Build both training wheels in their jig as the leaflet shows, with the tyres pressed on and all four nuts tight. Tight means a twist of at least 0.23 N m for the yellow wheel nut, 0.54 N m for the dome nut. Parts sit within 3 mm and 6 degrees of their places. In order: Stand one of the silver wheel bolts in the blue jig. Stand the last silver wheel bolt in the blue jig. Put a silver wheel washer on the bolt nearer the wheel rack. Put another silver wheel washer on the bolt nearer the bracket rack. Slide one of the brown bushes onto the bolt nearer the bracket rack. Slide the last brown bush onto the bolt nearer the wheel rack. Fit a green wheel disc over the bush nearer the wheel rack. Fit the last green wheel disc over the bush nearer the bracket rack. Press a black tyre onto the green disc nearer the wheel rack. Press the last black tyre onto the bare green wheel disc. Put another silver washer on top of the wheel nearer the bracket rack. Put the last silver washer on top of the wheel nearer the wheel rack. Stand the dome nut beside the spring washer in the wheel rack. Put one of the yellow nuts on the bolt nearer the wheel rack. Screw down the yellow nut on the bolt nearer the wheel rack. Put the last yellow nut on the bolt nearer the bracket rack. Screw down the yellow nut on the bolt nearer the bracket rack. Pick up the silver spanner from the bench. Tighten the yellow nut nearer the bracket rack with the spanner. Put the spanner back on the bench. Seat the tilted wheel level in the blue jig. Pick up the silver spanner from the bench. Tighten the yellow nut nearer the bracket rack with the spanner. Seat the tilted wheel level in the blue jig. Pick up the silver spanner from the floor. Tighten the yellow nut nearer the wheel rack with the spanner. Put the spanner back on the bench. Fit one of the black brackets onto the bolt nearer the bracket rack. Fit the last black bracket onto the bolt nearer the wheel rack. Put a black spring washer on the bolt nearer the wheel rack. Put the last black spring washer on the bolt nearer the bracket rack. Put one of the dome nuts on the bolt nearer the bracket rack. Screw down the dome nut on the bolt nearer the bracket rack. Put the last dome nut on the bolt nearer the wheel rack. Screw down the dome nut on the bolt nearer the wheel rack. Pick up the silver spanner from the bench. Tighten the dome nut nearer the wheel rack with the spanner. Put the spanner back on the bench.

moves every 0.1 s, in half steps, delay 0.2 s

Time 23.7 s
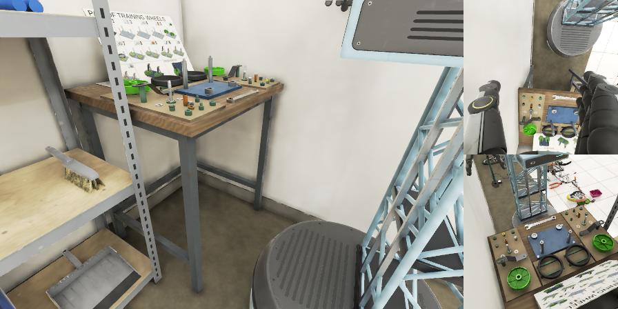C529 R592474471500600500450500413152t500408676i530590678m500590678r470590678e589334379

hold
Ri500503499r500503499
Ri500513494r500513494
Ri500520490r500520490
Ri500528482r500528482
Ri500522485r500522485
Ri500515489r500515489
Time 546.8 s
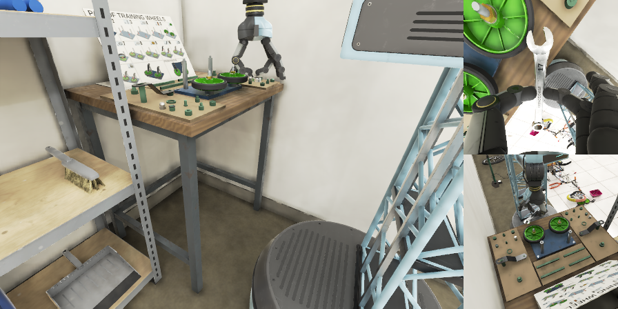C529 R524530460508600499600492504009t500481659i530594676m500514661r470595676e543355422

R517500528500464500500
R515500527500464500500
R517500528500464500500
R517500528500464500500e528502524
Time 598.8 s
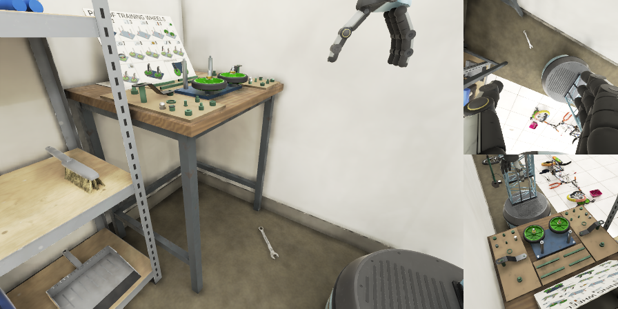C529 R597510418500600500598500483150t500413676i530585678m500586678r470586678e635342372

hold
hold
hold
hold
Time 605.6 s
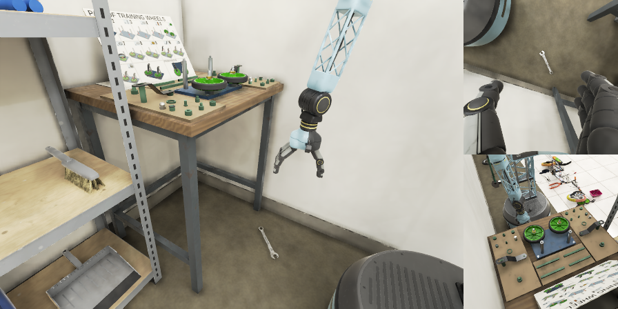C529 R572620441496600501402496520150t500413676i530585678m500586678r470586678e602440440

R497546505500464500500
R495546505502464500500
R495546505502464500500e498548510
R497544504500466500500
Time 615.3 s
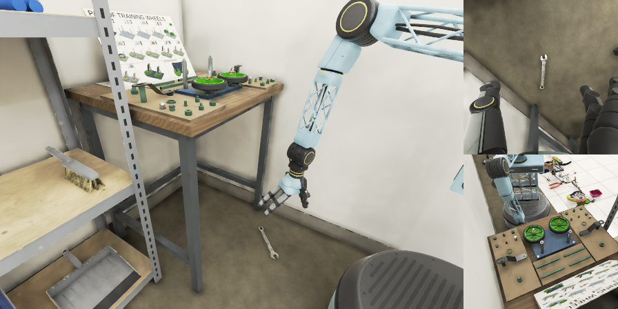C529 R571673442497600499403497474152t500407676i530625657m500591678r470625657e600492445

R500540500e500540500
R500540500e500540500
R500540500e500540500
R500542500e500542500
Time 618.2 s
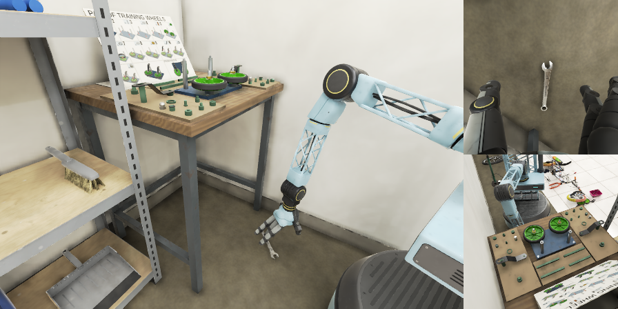C529 R571716442497600499403497474152t500408676i530625657m500590678r470625657e600534445

R491522513t500510499m500490500
R491522513t500510499m500490500
R491522513t500509499m500489500
R491520514500500502500t500507500m500489500
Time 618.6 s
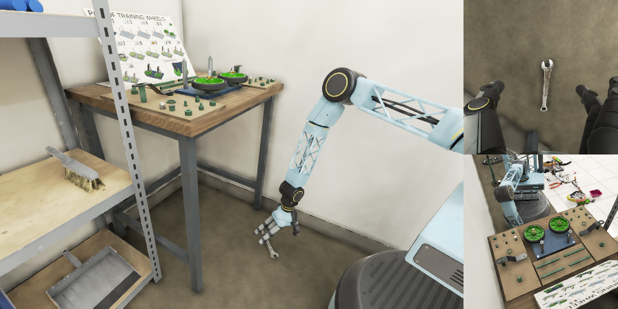C529 R569720444497600499403497475137t500419676i530625657m500579678r470625657e601539446

R491522514t500506500m500489500
R491522516t500506500m500489500
R489520514t500507500m500489500
R491520514t500508500m500489500
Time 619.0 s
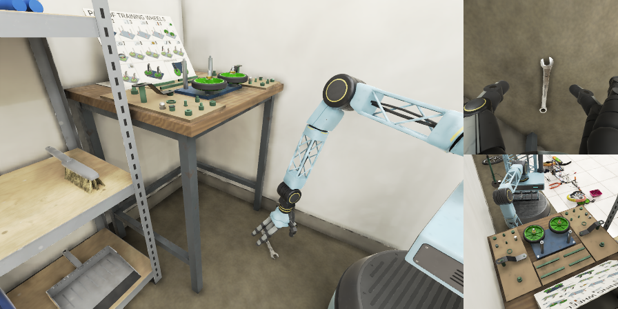C529 R567724447496600499403496475116t500426676i530625657m500566678r470625657e604544448

R491522513t500508500m500489500
R491522514500502502500t500509500m500489500
R491522513t500509499m500488496
R491520516t500509499m500488491
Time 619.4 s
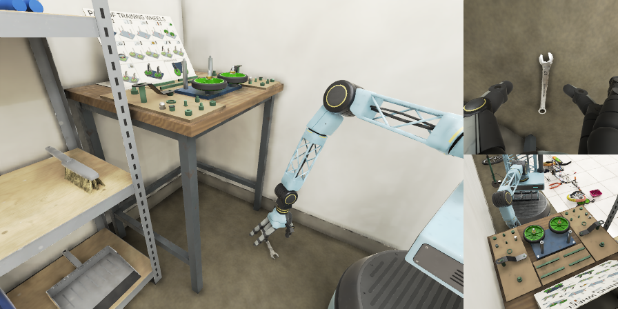C529 R565729449496600498403496475095t500435676i530625657m500553678r470625657e607550450

R489520512t500509500m500489487
R491522514t500509500m500490485
R491520514t500509500m500490490
R493522515t500510496m500490495
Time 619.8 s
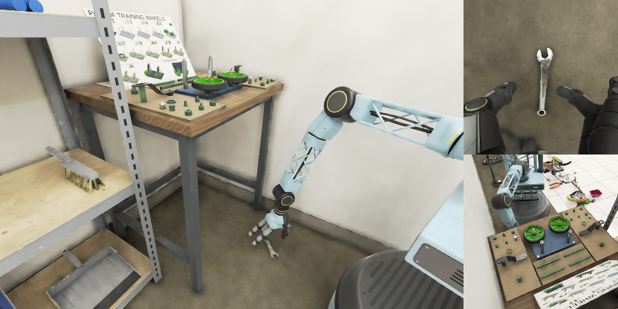C529 R563733452496600498403495475069t500444676i530625657m500537665r470625657e609556451

R491520513502500502500t500511491m500491499
R489520512t500511486m500494500
R489522512500500502500t500511485m500496500
R491522514t500510490
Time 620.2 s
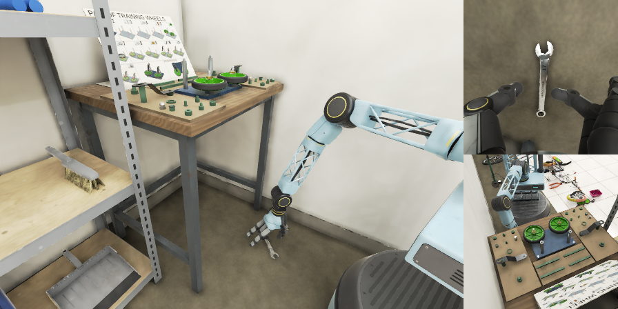C529 R562737455495600499403495475045t500458668i530625657m500526660r470625657e610561451

R491522514t500509495
R491520513t500507499
R494514509t500506500
Rt500497501m500498499
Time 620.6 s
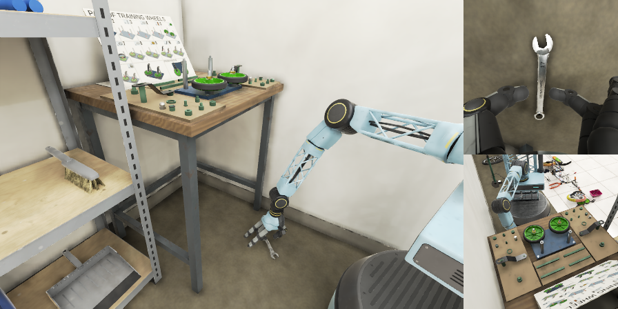C529 R560741458495600498403494476032t500469658i530625657m500525660r470625657e613568452

Rt500503500m500500499
hold
hold
R498506502m500501501
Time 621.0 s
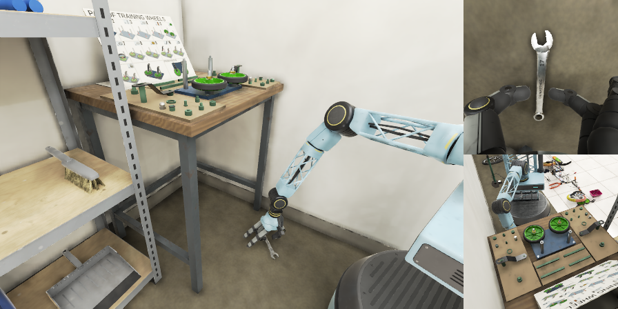C529 R559742458495600498403494476030t500471658i530625657m500524659r470625657e613569452

R496514501e504518499
R496518499
R498518500
R496518497
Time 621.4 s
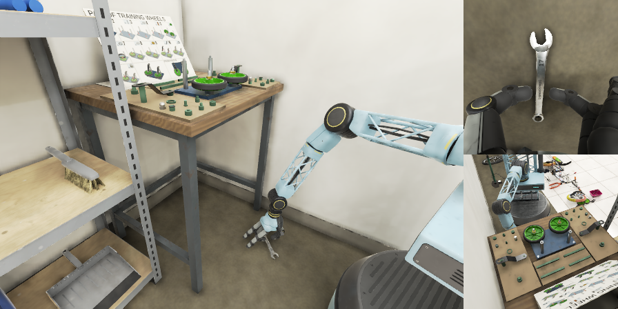C529 R559744458495600498403494476029t500473658i530625657m500525660r470625657e613571452

R496518499
R498514500
R500510500
R500508500
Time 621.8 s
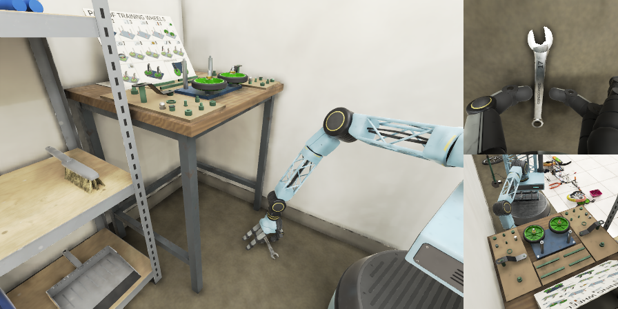C529 R558748458495600498403494476029t500473658i530625657m500525660r470625657e613575451

R500508500
R500508500
R500506502
R500504500
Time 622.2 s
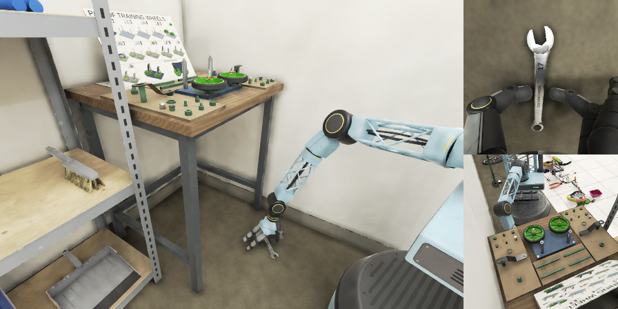C529 R558750458495600498403494476029t500473658i530625657m500525660r470625657e612577451

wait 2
Rt500503501m500496500
Rt500504501m500495500
Rt500504500m500495499
Rt500504500m500495500
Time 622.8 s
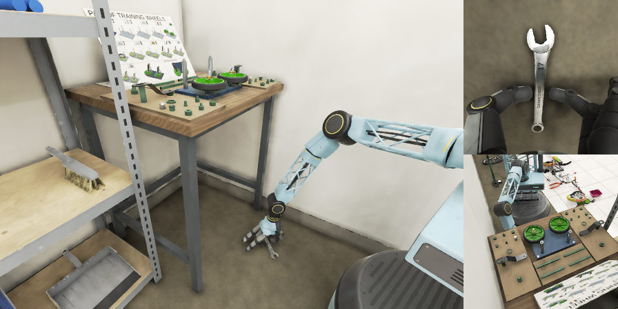C529 R558750458495600498403494476026t500474658i530625657m500524660r470625657e612577450

Rt500503500m500495500
Rt500503500m500495500
Rt500503500m500495500
Rt500504500m500495500
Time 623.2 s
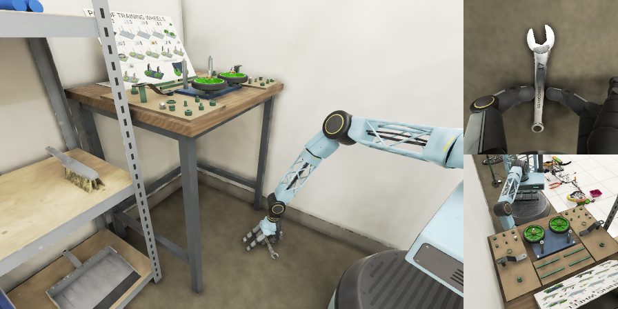C529 R558750458495600498403494476016t500478658i530625657m500518660r470625657e612577450

Rt500499500m500495500
Rt500500499i500499501m500498498r500499501
Rt500502498i500494505m500496497r500495505
Ri500493506r500493506
Rt500504499i500492506m500495498r500492507
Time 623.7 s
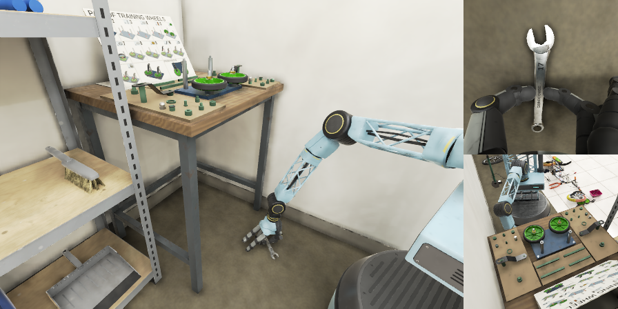C529 R558750458495600498403494476012t500479658i530624657m500514660r470624657e612577450

Ri500492506m500496499r500492506
Ri500492506
Ri500492505r500496503
Ri500492505m500495498r500495503
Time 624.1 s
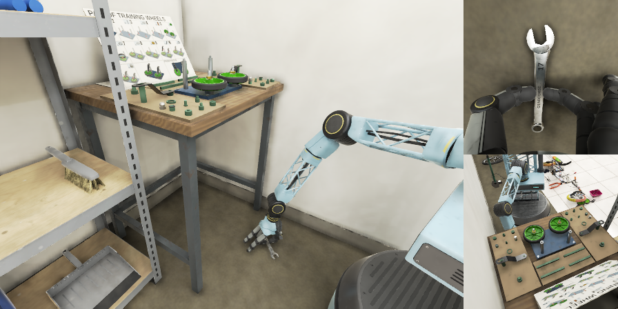C529 R558750458495600498403494476011t500480657i530615665m500514660r470614666e612577450

Ri500492505r500495503
Ri500493504r500498501
Ri500493504r500496502
Ri500493504r500495503
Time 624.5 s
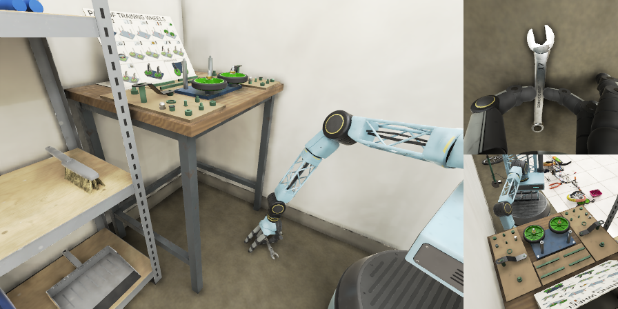C529 R558750458494600498403494476010t500480658i530607670m500514660r470609669e613577451

Ri500496503
Ri500501500r500498501
Ri500503498r500502499
R500496500i500505497r500504497
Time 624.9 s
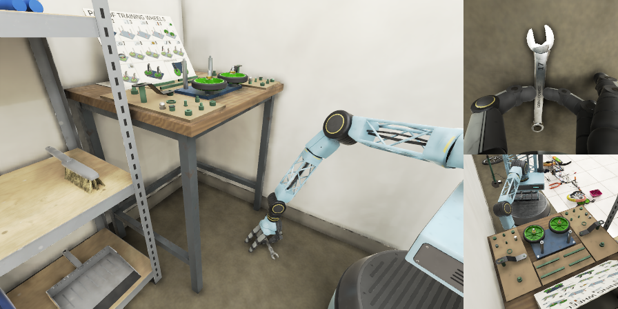C529 R558750458494600498403493476010t500480658i530606671m500514660r470607670e613577451

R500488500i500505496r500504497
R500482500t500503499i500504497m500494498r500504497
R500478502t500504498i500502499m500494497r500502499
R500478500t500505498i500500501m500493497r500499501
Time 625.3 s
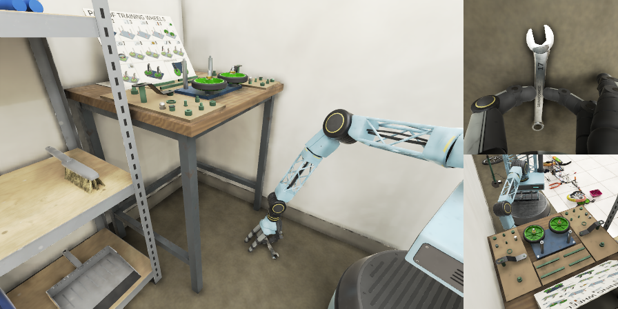C529 R558748458494600498403494476010t500480658i530610668m500513660r470611667e612575451

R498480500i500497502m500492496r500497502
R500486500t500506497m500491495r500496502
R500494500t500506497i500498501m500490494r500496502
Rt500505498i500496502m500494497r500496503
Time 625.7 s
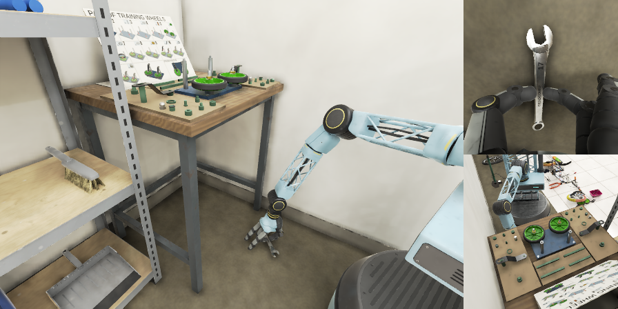C529 R558744458494600499403494475001t500483657i530609669m500508658r470609669e612571451

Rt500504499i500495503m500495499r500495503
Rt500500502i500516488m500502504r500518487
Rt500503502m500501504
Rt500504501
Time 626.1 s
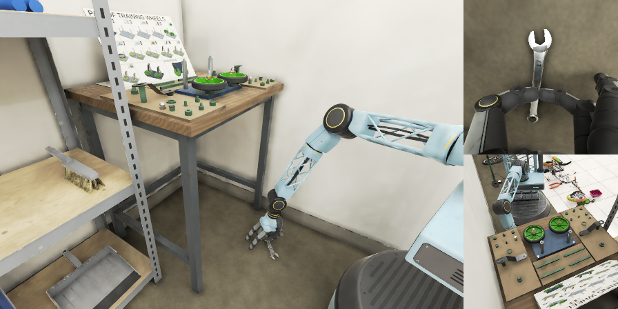C529 R558744458495600498403494476000t500486657i530608669m500505658r470608670e612571451

Rt500505500m500500501
Rt500502499m500497499r500501499
Rt500500499m500499499
Rt500494499m500506499
Rt500488501m500514500r500501499
Rt500487500m500517500
